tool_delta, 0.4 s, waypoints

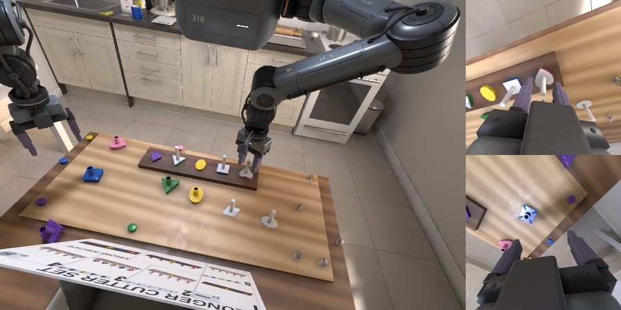R -434 447 464, 0 100 0, -76 0 -65, 94. L 111 518 510, 0 100 0, 78 0 -62, 42. Base. Camera 604, 8 69 72, 99 -11 0

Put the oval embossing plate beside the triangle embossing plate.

L485505486500500488500 B500500500
